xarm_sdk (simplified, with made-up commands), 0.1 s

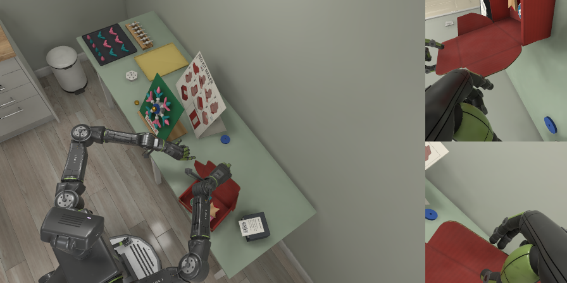R 667 -4 1126, 33 8 -94, 91 23 34, 39, tips 15 20 125, 23 74 125, 6 74 125, -10 40 66, -22 39 59. L 624 226 1035, 86 10 -50, -9 99 4, 72, tips 15 12 123, 16 -106 124, 6 -43 74, -10 -40 66, -21 -39 60. Base. Camera 224 -346 2444, 34 34 -88, 82 -57 10
right.set_servo_cartesian([667.3, -4.2, 1126.3, 160.1, -0.1, 104.1])
right.set_gripper_position(349)
right.move_thumb(15.1, 19.7, 124.6)
right.move_index(23.4, 74.3, 125.0)
right.move_middle(5.8, 73.9, 124.8)
right.move_ring(-9.8, 40.3, 66.4)
right.move_little(-21.5, 39.1, 59.3)
left.set_servo_cartesian([624.4, 225.8, 1035.1, 175.1, 59.9, -179.0])
left.set_gripper_position(634)
left.move_thumb(14.9, 12.1, 123.0)
left.move_index(15.6, -105.6, 123.6)
left.move_middle(5.9, -43.3, 74.4)
left.move_ring(-10.0, -40.0, 66.1)
left.move_little(-21.3, -39.0, 59.7)
base.move(0.0, 0.0, 0.0)

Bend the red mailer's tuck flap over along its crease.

right.set_servo_cartesian([667.2, -4.0, 1126.1, 160.1, -0.1, 104.1])
right.set_gripper_position(291)
right.move_thumb(15.1, 25.7, 124.6)
right.move_index(23.4, 70.3, 126.0)
right.move_middle(5.8, 69.9, 125.8)
right.move_ring(-9.8, 40.4, 66.5)
right.move_little(-21.4, 39.1, 59.3)
left.set_servo_cartesian([624.4, 225.7, 1035.1, 175.0, 59.9, -179.1])
left.move_thumb(14.9, 12.1, 123.3)
left.move_index(15.2, -106.4, 123.5)
left.move_middle(5.9, -44.0, 74.4)
left.move_ring(-10.0, -40.0, 65.7)
left.move_little(-20.9, -39.1, 59.1)
